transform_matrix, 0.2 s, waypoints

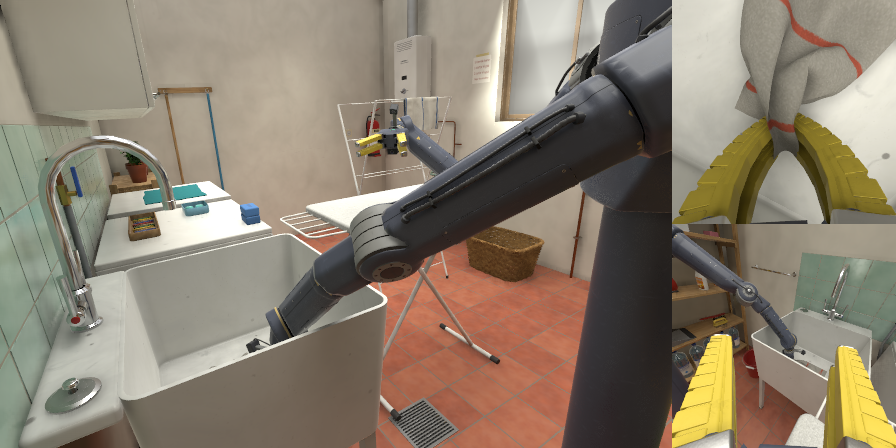R 560 -291 571, 9 98 -17, 100 -9 0, 110. L 699 178 15, 19 8 -98, -6 -99 -9, 3. Camera 284 725 679, 37 -88 -30, -93 -37 -6
right matrix: 0.019 0.996 0.089 0.560 0.171 -0.091 0.981 -0.291 0.985 -0.004 -0.172 0.571; gripper: 0.110
left matrix: 0.981 -0.063 0.186 0.699 -0.079 -0.993 0.082 0.178 0.179 -0.095 -0.979 0.015; gripper: 0.003

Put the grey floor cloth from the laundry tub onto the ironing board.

right matrix: 0.019 0.996 0.089 0.561 0.171 -0.091 0.981 -0.291 0.985 -0.004 -0.172 0.571
left matrix: 0.981 -0.063 0.184 0.699 -0.079 -0.994 0.081 0.178 0.178 -0.094 -0.980 0.043; gripper: 0.000
